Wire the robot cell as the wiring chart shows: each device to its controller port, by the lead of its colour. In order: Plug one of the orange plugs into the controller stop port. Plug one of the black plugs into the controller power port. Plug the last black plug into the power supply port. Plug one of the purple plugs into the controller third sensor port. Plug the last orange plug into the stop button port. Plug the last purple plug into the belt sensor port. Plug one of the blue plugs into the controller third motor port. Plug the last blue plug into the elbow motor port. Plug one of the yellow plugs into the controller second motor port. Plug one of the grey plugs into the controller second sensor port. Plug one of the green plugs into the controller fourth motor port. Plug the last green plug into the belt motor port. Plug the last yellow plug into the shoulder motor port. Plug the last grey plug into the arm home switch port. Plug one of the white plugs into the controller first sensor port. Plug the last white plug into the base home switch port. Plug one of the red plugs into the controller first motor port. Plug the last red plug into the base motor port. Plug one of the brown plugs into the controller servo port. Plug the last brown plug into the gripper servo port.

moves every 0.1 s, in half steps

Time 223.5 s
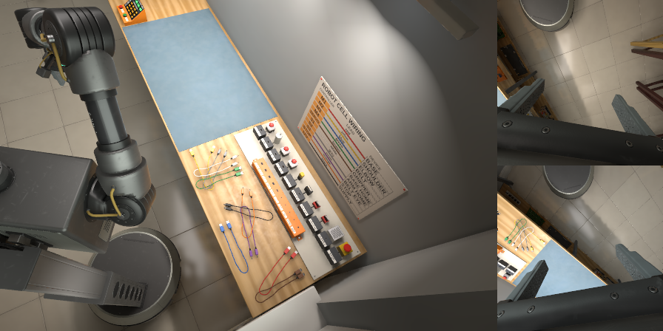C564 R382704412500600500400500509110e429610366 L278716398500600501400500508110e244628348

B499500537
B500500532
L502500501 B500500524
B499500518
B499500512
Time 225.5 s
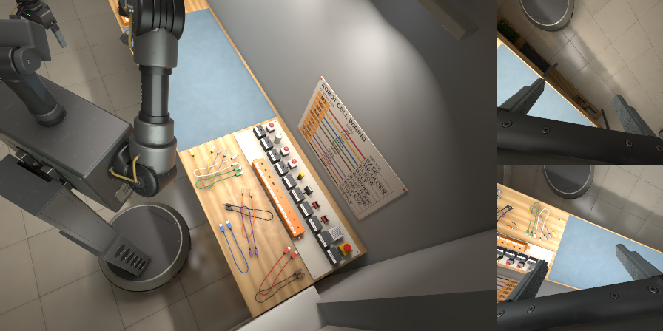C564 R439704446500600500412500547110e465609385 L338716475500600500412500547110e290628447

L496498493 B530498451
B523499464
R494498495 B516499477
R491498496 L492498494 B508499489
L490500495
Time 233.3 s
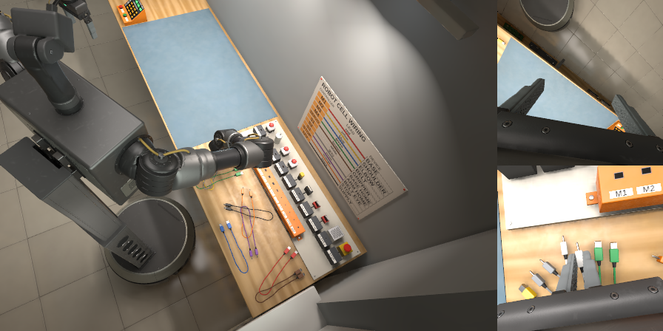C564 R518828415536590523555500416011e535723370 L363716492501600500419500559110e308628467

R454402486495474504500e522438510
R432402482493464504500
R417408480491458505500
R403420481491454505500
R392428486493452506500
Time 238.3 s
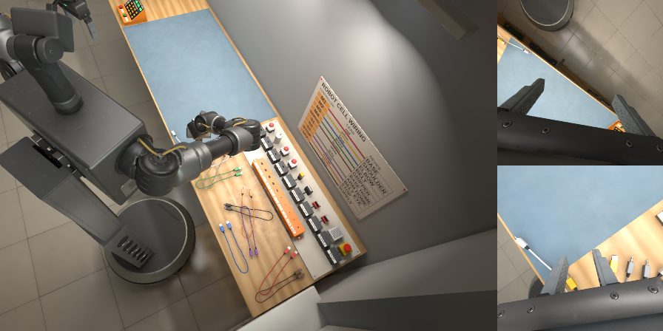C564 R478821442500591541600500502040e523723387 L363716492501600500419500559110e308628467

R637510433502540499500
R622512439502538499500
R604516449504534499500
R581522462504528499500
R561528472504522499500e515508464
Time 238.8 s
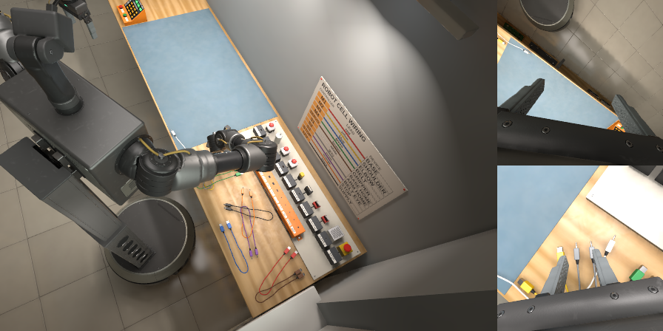C564 R503825429511590542596500474040e536724367 L363716491501600500419500559110e308628467

R536528481e503510482
R519520492500506500500
R507510496
hold
hold
R501508502500502500482
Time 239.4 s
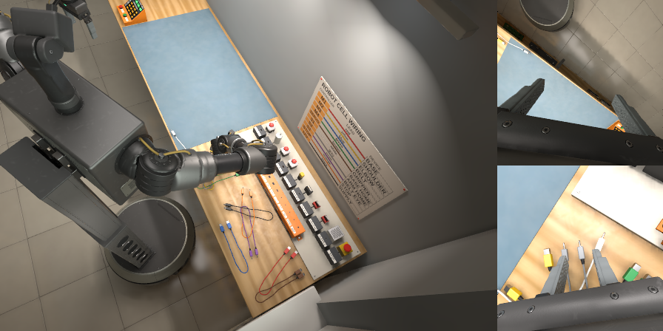C564 R507829427513590542595500470040e537725365 L363716492501600500419500559110e308628467

R500516506
R500526508
R500532508502502499500
R500538506
R500538506
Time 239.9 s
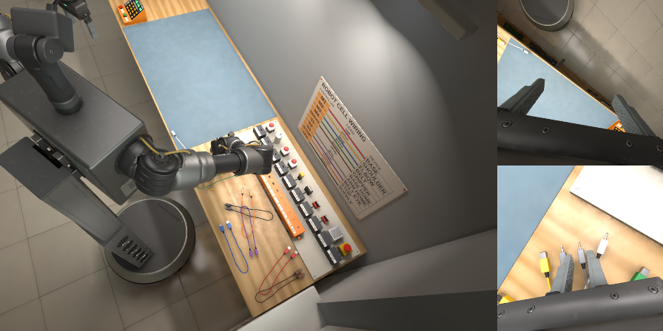C564 R507835429514590542595500468022e534729366 L363716492501600500419500559110e308628467

R501532502500502500500
R501522502
R500512500
hold
hold
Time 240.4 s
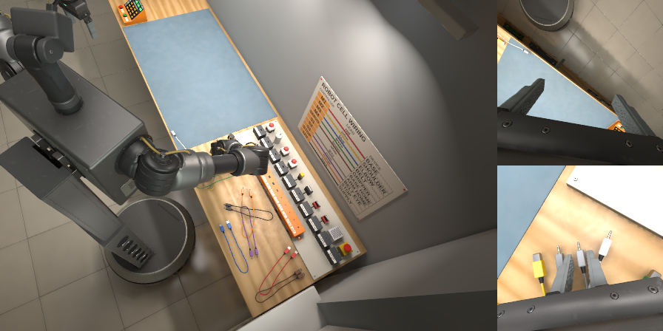C564 R507840430514590542594500467022e531733367 L363716492501600500419500559110e308628467

R500500500499500498478
hold
R500500500500500500500
hold
hold
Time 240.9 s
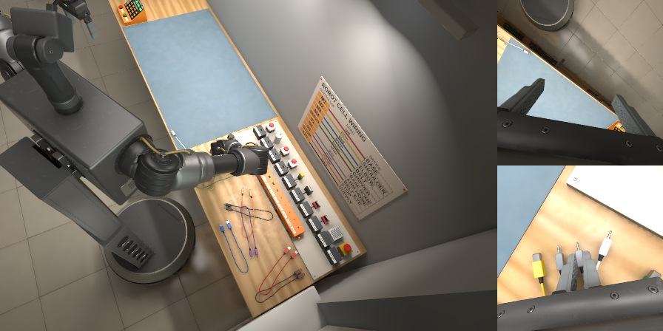C564 R507840430515590542594500467011e531733367 L363716492501600500419500559110e308628467

hold
R500496500
R502492499
R502484499
R503478495500502500500
R507468490498510501500
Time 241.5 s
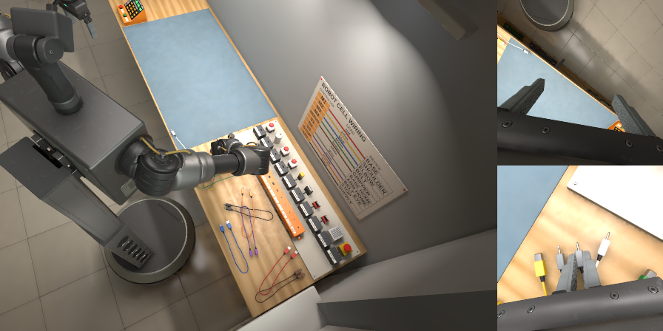C564 R507838430515590542594500467011e532731366 L363716492501600500419500559110e308628467

R514464483498520501500
R525460478498536501500
R533464472496550501500
R546476472498562501500
R556494471500564500500e495514491
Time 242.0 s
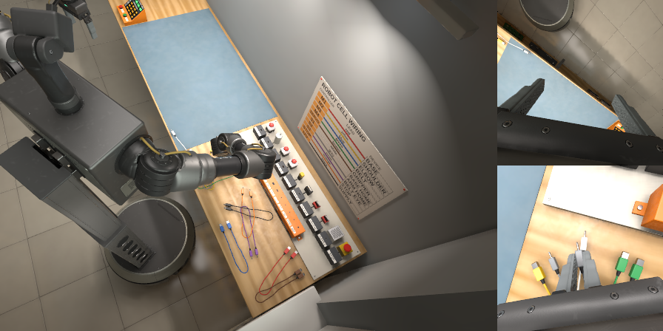C564 R514829424526591534580500439011e535729362 L363716491501600500419500559110e308628467

R558516479501556498500
R552530487501542498500
R540538493501524498500
R528536496501512498500
R518532499
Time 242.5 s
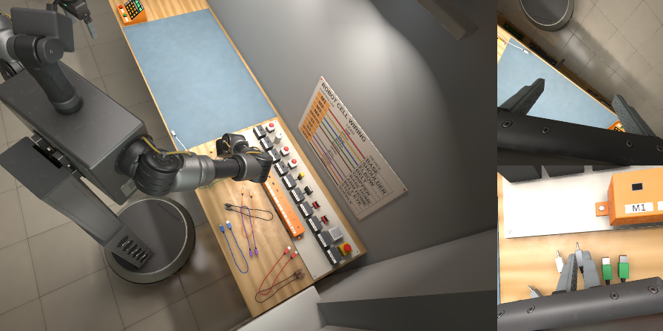C564 R525835421536590525557500418011e533734361 L363716492501600500419500559110e308628467

R510526499
R504520501
R502512499500498500510
R502506499500500500507
hold
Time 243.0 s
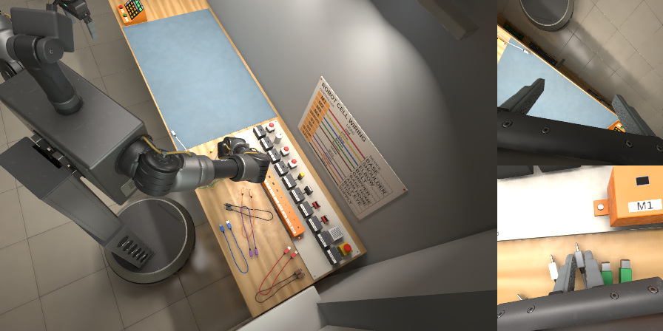C564 R526840421537590525557500418021e531736362 L363716492501600500419500559110e308628467

hold
R498498501
R498488501
R500474500
R502458499
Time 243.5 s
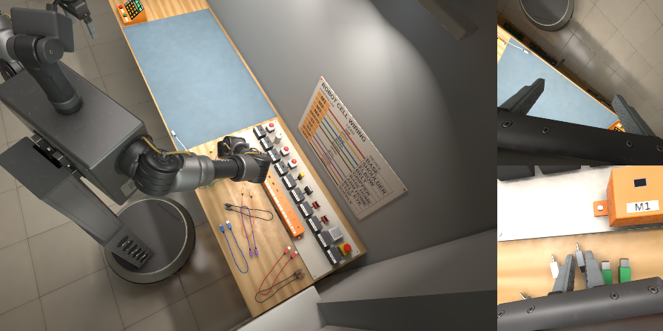C564 R526838421537590525557500418018e532735361 L363716492501600500419500559110e308628467

R500448500
R500450500
R500458500
R500476500
R502490499
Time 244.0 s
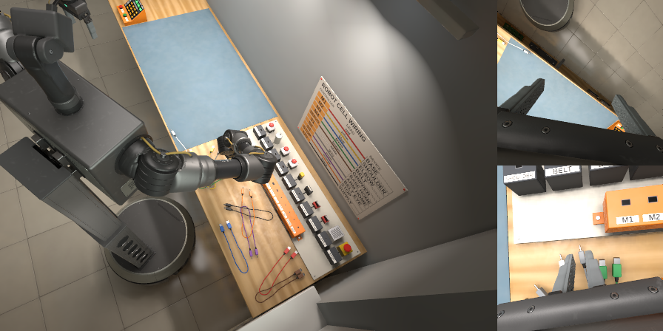C564 R526827421537590525557500418018e536730360 L363716491501600500419500559110e308628467

hold
hold
hold
R489502505500498500522
R479502512500496500500
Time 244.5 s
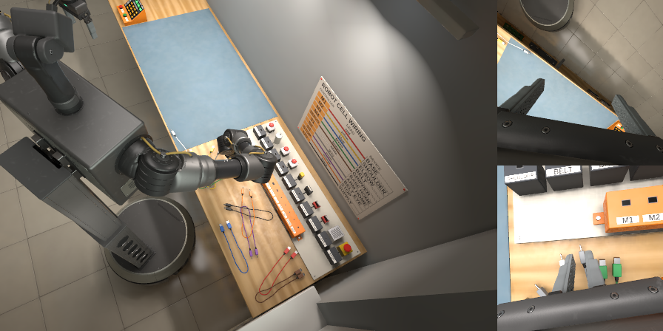C564 R525827421536590525557500418020e536731360 L363716491501600500419500559110e308628467

R461504524500492500500
R453506530500490500500e479508535
R452506529500490500500
R466502520500494500500
R484500509
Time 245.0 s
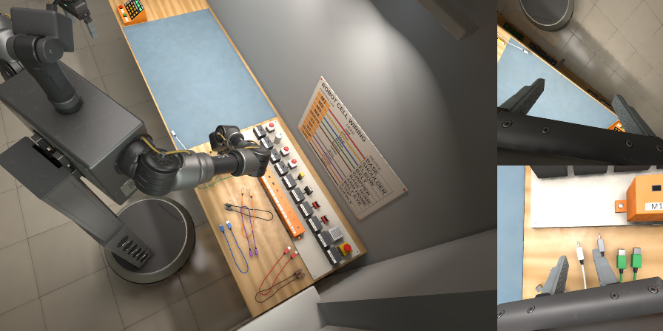C564 R517828427535590527562500422040e531733366 L363716492501600500419500559110e308628467

hold
hold
R500500500
hold
R501504502500500500483
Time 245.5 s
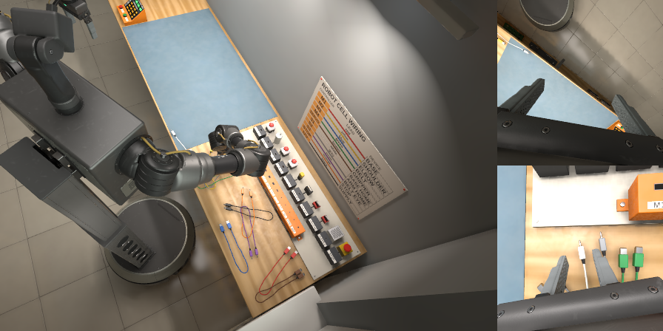C564 R516828427535590528562500422040e531733367 L363716491501600500419500559110e308628467

R502512501
R505522503
R507530504500502500500
R508536506
R506538505501502502500
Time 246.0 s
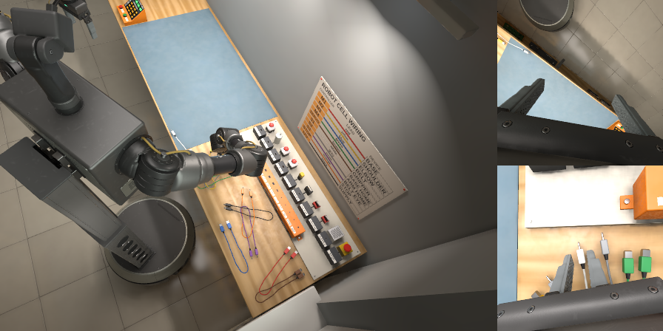C564 R517835428535590527562500421023e529735368 L363716491501600500419500559110e308628467

R503536503
R502528501500502500500
R500518500
R500508500
R500502500
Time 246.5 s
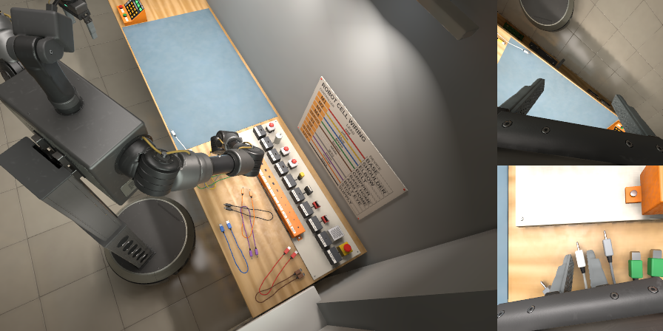C564 R518840429535590527561500420023e526738369 L363716491501600500419500559110e308628467

hold
R500500500500500500477
hold
hold
hold
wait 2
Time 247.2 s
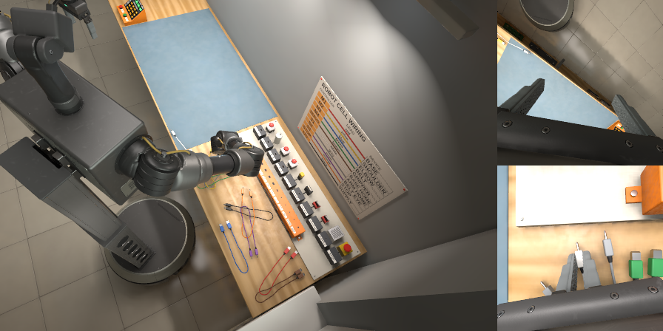C564 R518840429535590527561500420011e526738369 L363716491501600500419500559110e308628467

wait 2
R500494500
R498486501
R496470501500498500500
R490458503500496500500
R481442508499486502500
